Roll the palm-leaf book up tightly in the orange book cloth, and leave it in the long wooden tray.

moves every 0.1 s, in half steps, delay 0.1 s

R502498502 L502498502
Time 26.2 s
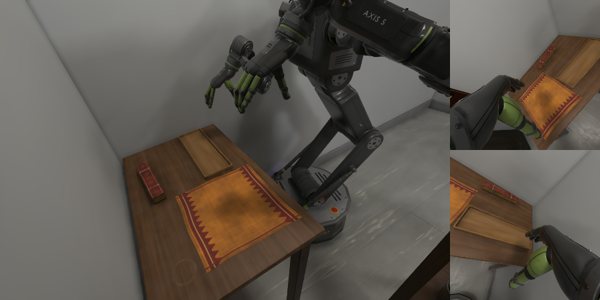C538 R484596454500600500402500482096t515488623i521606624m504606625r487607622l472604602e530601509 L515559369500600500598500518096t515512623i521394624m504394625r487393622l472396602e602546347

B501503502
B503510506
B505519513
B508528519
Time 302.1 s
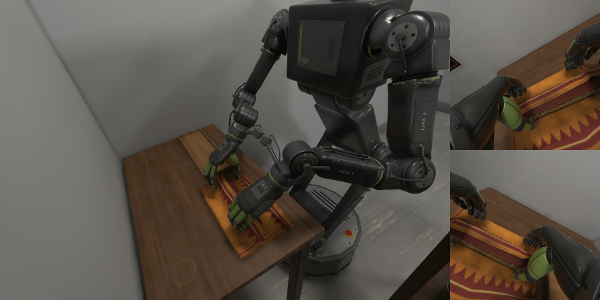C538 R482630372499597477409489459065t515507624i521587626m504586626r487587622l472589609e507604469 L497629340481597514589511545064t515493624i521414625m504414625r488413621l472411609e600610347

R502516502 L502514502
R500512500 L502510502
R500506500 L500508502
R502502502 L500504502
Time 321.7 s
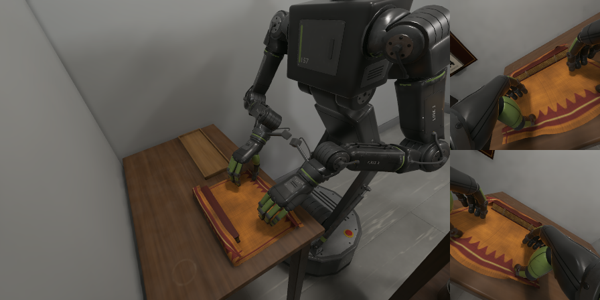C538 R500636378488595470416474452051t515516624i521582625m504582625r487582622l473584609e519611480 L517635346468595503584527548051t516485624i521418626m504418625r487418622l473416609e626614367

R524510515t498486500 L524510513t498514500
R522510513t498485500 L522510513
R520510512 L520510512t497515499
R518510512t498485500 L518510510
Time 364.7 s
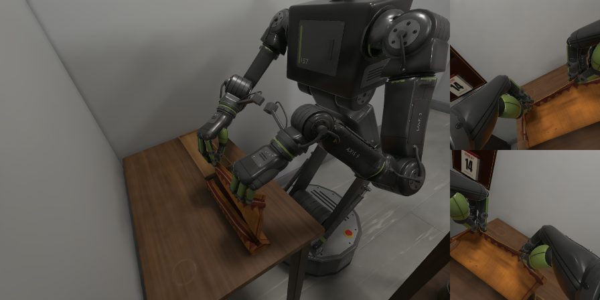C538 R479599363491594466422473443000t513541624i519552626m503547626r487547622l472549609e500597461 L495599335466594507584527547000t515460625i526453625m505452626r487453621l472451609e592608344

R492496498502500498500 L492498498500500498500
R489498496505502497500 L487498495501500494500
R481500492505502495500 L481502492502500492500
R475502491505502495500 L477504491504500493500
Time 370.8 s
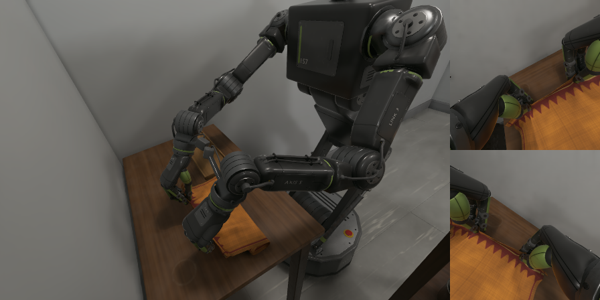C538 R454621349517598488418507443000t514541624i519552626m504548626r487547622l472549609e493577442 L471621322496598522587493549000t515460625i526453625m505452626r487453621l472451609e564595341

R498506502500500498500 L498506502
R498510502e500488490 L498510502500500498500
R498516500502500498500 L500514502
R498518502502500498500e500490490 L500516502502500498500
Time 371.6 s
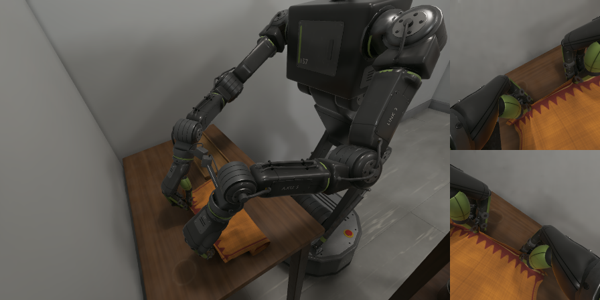C538 R454628349520597489419510443000t514542624i519552626m504548626r487547622l472549609e493575440 L470627322499597523587490548000t515460625i526453625m505452626r487453621l472451609e563595342

R505520505502500498500e501496494 L505520505500500498500
R507518505 L507518505
R507516507e500500500 L509516506
R511518508 L509514506
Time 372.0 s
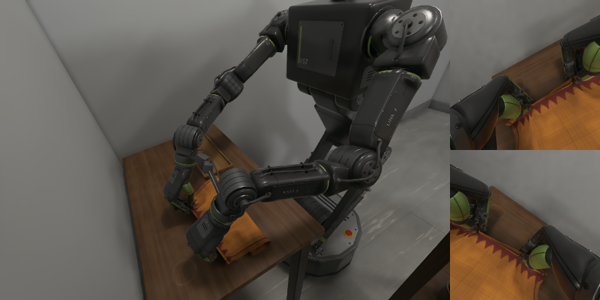C538 R454632349521597491419512443000t514542624i519552626m504548626r487547622l472549609e493574439 L471632322500597524587488548000t515460625i526453625m505452626r487453621l472451609e564596343

R509514508e499500504 L509514506
R509510508 L507510504
R505504505e498494500 L505504503
R503502505 L505500503
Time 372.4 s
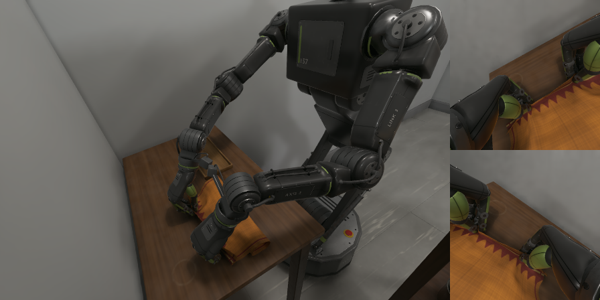C538 R456636350521597491419512443000t514542624i519552626m504548626r487547622l472549609e493575440 L472636323500597524587488548000t515460625i526453625m505452626r487453621l472451609e566598343

R501498504
L502498500
hold
hold
Rl500501500 Li494510496
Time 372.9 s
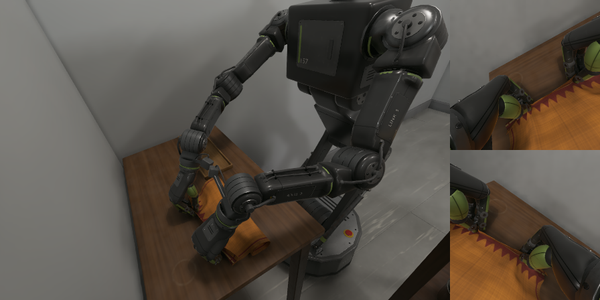C538 R456637350521597491419512443000t514541624i519552626m504548626r487547622l472549609e493575441 L473636323500597524587488548000t515460625i526453625m505452626r487453621l472451609e567598343

R500498502t503512495i501493497m500500498r500505501l499505501 L500498502t502487494i495505497m499501497r500495501l499495501
R498498502497500504500t502497499i502505500m500512501r499514501l499514501 L498498500497500504500t501502498i496493500m499488500r500490500l499489501
R496496501495500505500t501486500i501514499m500517499r500516501l500516501 L496496497497500505500t501513500i497483501m499479502r500482500l500482501
R494498501495500507500t500483501i500515499m501515499r500517501l501516500 L496498497496500507500t501517501i497482500m500483500r500486500
R492498498494500509500m501511499r501508499l501509499 L495500497494500511500i498485500r501491500
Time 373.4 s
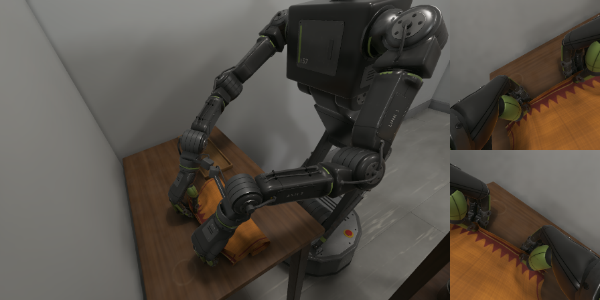C538 R455637350519598489418510443003t515539623i521556626m504557626r486559622l471560610e492575441 L472636322498597523587490548002t515461623i522446625m504442626r487444622l471441610e567598343

R492500498492500511500t500494500i500505500m500505500r501504499l501505499 L495502493491500513500t500506500i499494499m500495498r500494500l501495499
R490500500491500513500 L496500487493500513500t500501500i500499500
R488498508492500511500i500499500r500501500 L502498482494500511500m500499500
R489496516492500509500 L508496481494500509500m500501500r500499500
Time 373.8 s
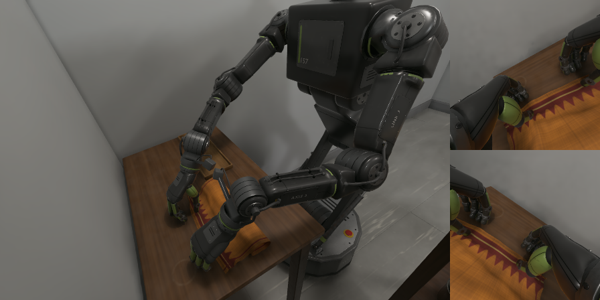C538 R453637349511598484418500443027t515526624i521568625m504567625r488567622l472569609e492577443 L470637320490598518587500549027t515474624i521432625m504431625r487433622l472431609e570600344

R486498522494500509500 L508496479496500507500m500502501
R486498522495500507500e490500520 L509496477496500507500
R482498519495500505500 L507496477497500505500
R479494514497500505500 L505496476497500505500
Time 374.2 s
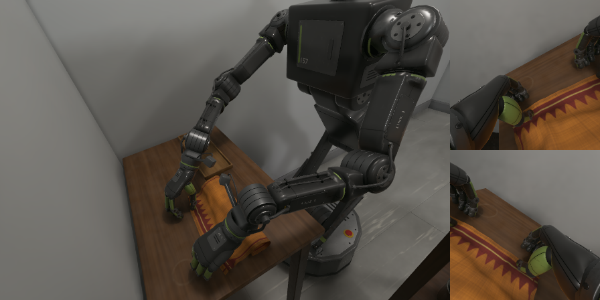C538 R449637352505598479418492443026t515526624i521567625m504567625r487568622l473570609e490578449 L472637314484598514587507549026t515474624i521432625m504432625r487432622l472430609e573601342

R479494512497500505500 L501494476497500505500
R482490511495500505500 L501494476497500505500
R488482508495500505500 L500486480497500505500
R493476505497500505500 L501480484497500505500
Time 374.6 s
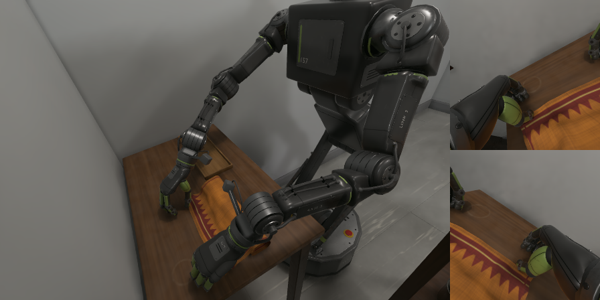C538 R444636354501597476419487443026t515526624i521567625m504567625r487568622l473570609e489578452 L472636309480597512587512548026t515474624i521433625m504433626r487432622l472430609e574600340

R497472504 L502476488497500505500
R502472502500502502500 L505474493497500505500
R507474504501502504500 L509474496497500505500
R509474504503502505500 L511474498497498505500
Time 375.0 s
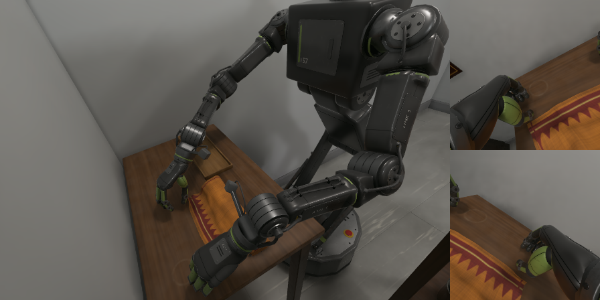C538 R443631355498597475419484444026t515526624i521567625m504567625r487568622l473570609e488577454 L472632305476596510586517548026t515474624i521433625m504433626r487432622l472430609e575599339

R511476504503504505500 L512472500497500505500
R513476505505504505500 L514472501497500504500
R515480505505504503500 L514476501497500504500
R515480505505506503500 L514478503497500504500
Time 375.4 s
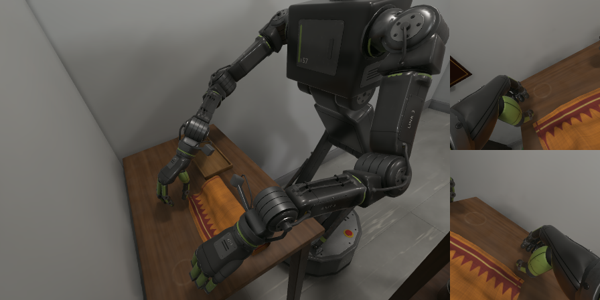C538 R445626355494597478418483445026t515526624i521567625m504567625r487568622l473570609e487576455 L474626304472596508585521548026t515474624i521433625m504433626r487432622l472430609e579600338

R515484505505504503500 L513480505499500504500
R513486505504502503500 L511484506
R509490504502502502500 L507488505500500502500
R505494503502502500500 L504492503
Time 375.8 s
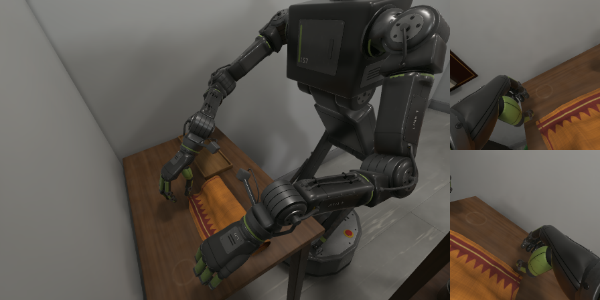C538 R448623356491598482417483447026t515526624i521567625m504567625r487568622l473570609e486576454 L477623305470595507585523548026t515474624i521433625m504433626r487432622l472430609e582601337

hold
hold
hold
hold
Rt500487500i500513500m500513500r500511500l500511500 L505496505498500500500t500511500i500488500m500488500r500488500l500489500
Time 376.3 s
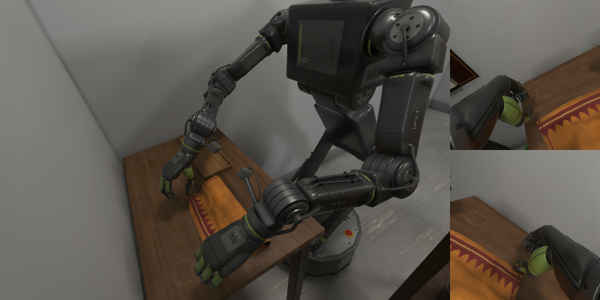C538 R449623356491598483416483448026t515526624i521567625m504567625r487568622l473570609e486576454 L477622305469595507585524548026t515474624i521433625m504433626r487432622l472430609e582601337

Rt500482500i500518500m500516500r500518500l500516500 L509494508t500513500i500487500m500487500l500488500
R505496503m500516500 L513494515496500501500t500511500r500489500l500489500
R507496504502500500500 L522492521494500501500
R511494504t500497500 L531488527491500502500
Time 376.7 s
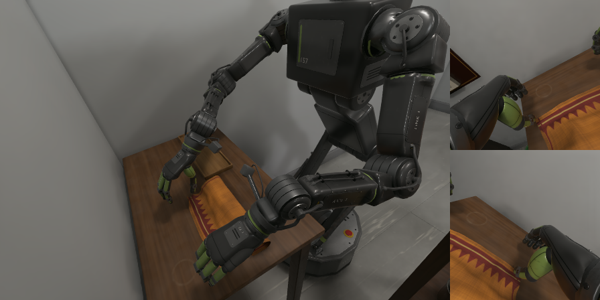C538 R449622356491598483417483448059t515510624i521584625m504584625r487584622l472585609e486576454 L479621307469595505585525547050t515486625i521420625m504420626r487420622l472418609e584602338

R516492501502502500500l500502500 L538484534489498502500
R520494502504502501500e498494491 L543482541489498502500
R524494503506502499500l500502500 L544484543487500504500
R526492503506502499500 L549488542487500504500
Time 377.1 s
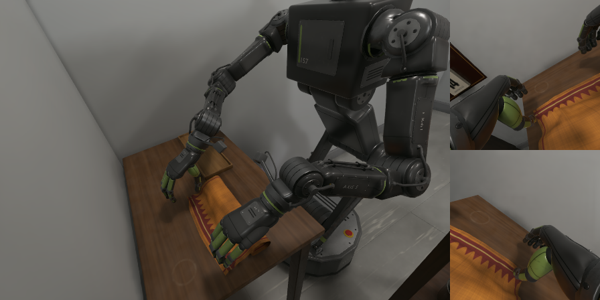C538 R453622356490599486416484448062t515508624i521585625m504585625r487585622l472587609e486575453 L488618314467594497583531546052t515487625i521420625m504420626r487419622l472417609e593606341

R531490500504502499500 L551490541489498504500
R533492500506504499500 L554494537491498504500
R535492499508504500500 L556496536491498506500
R535492497508502500500 L557496534491498506500
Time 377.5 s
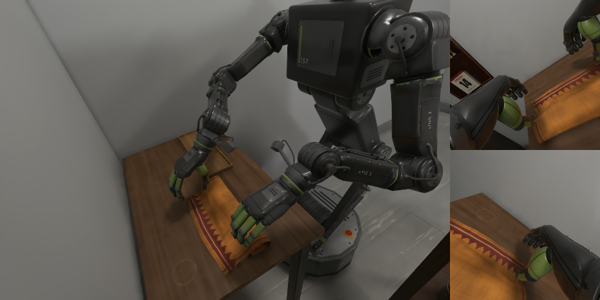C538 R459620356491599491415487449062t515508624i521585625m504585625r487585622l472588609e487575451 L500617322463592488581538544052t515487625i521420625m504420626r487419622l472417609e605610347

R535496497508502500500 L557496534491498504500
R537498497506502501500 L557496532491498504500
R540498496506502501500 L555498531493498507500
R540500496508502500500 L557502532493498507500
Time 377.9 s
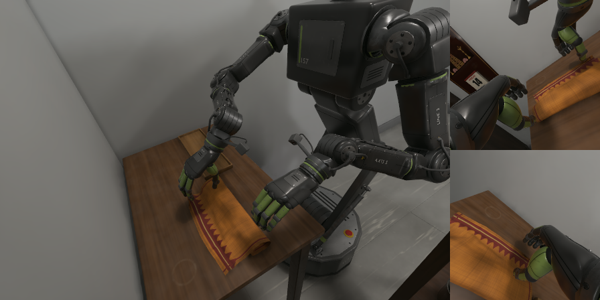C538 R468620355490599496414490450062t515508624i521585625m504585625r487585622l472588609e489575447 L512616328460589481579545542052t515487625i521420625m504420626r487419622l472417609e619612355

R538504495508502500500 L557502530493498507500
R538506495506504499500 L555500529495500507500
R538506493506504501500e513496476 L553500529495500507500
R536508495506502501500e507488477 L552504527495500505500
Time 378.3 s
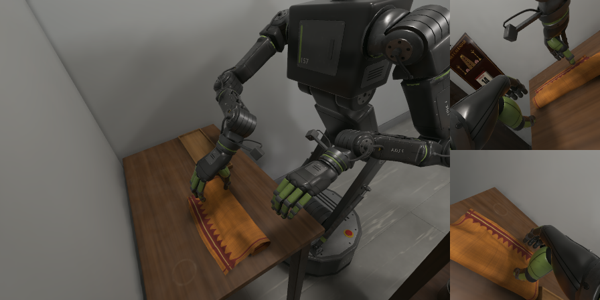C538 R476621354491600502413493452062t515508624i521585625m504585625r487585622l472588609e492576442 L524616334455586476576551541052t515487625i521420625m504420626r487419622l472417609e635610365

R531508496e504484480 L549508522497500505500
R527506495504500499500 L544508517497500505500
R522506494504502499500e506486479 L538508514497500505500
R517504497 L529506510
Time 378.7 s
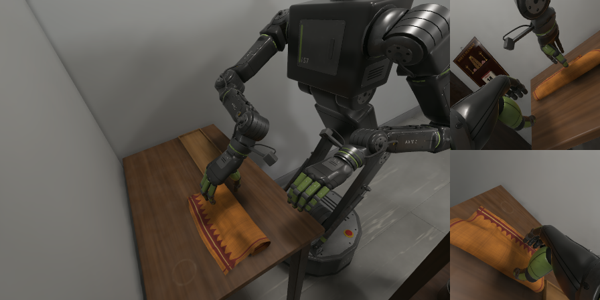C538 R483623352491599506412495452062t515508624i521585625m504585625r487585622l472588609e494573438 L535618338451583474573556539052t515487625i521420625m504420626r487419622l472417609e648604376

R513500498502500500500e502488488 L521502508500500502500
L513500507
R502500502 L505502505
hold
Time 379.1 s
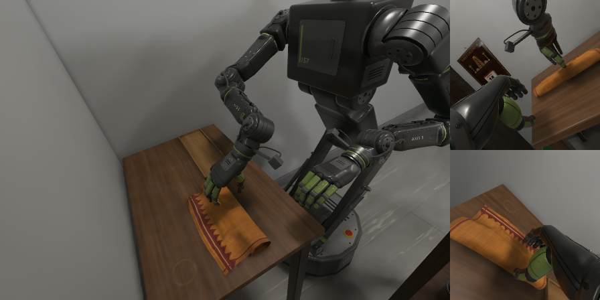C538 R485624351490599507412495453062t515508624i521585625m504586625r487585622l472588609e494571435 L539619339450582473572557539052t515487625i521420625m504420626r487419622l472417609e653600380

hold
hold
R502496502e506512499 L502498502498500502500
Re518536504
R502498502e530552504 L500498502500500500500
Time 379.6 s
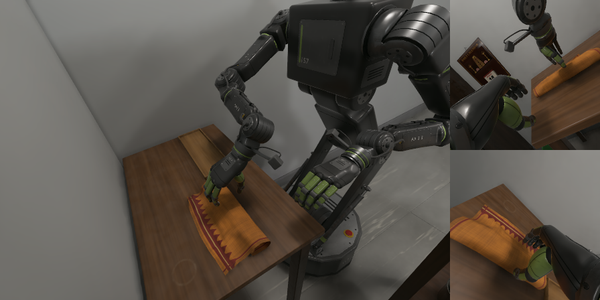C538 R485624351490599507412495453062t515508624i521585625m504586625r487585622l472588609e495572436 L539619339449582473572557539052t515487625i521420625m504420626r487419622l472417609e654600381

Re538554503 L500496502
Re541552500
Re545550499
Re548546495
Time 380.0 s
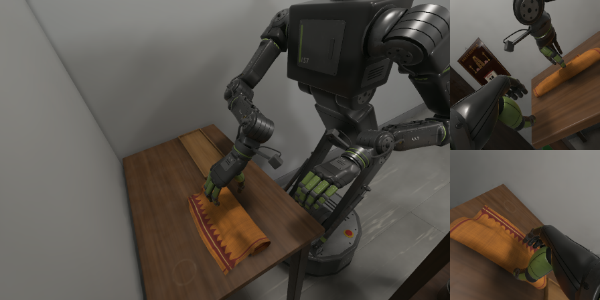C538 R485624351491599507412495453062t515508624i521585625m504586625r487585622l472588609e502583436 L539619339449582473572557539052t515487625i521420625m504420626r487419622l472417609e654600381

Re550540494
Re548532493
hold
hold
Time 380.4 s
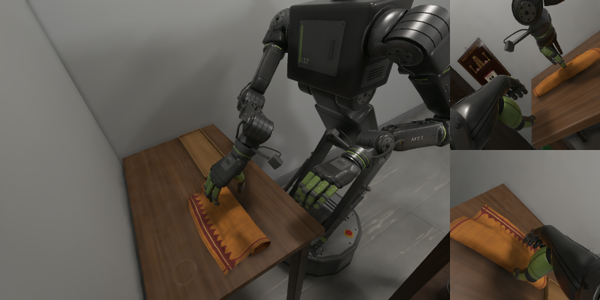C538 R485624352491599507412495453062t515508624i521585625m504586625r487585622l472588609e513592435 L539619339449582473572557539052t515487625i521420625m504420626r487419622l472417609e654600381

hold
hold
hold
R500500502
R500502502
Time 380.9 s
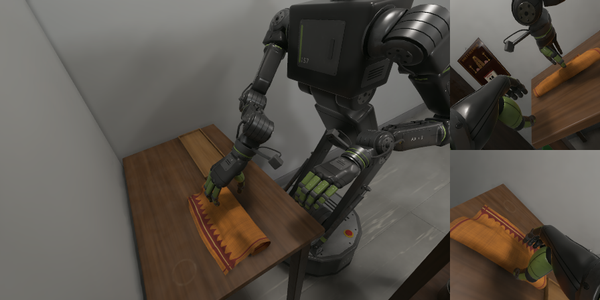C538 R485624351490599507412495453062t515508624i521585625m504586625r487585622l472588609e513593435 L539619339449582473572557539052t515487625i521420625m504420626r487419622l472417609e654600381

R502504502e491496502
R502508502
R500508502e489494502
R500508502
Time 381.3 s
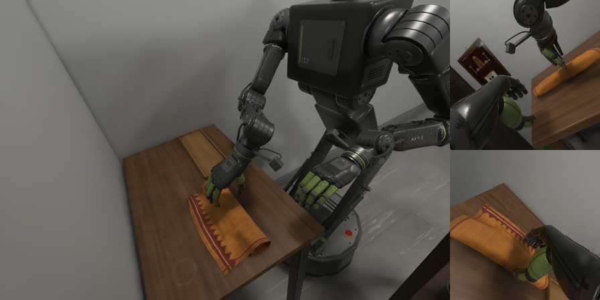C538 R485626351490599507412495453062t515508624i521585625m504586625r487585622l472588609e512592436 L539619339449582473572557539052t515487625i521420625m504420626r487419622l472417609e654600381

R499508504e493496503
R502510502
R500510502e494496501
R502510502
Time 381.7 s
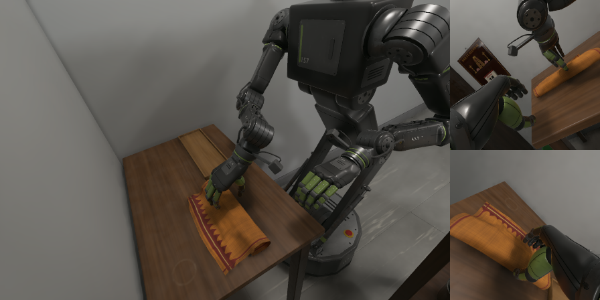C538 R485628351490599507412495453062t515508624i521585625m504586625r487585622l472588609e511591437 L539619339449582473572557539052t515487625i521420625m504420626r487419622l472417609e654600381

R500508502e494496501
R500508502
R499508504e494496501
R502510502
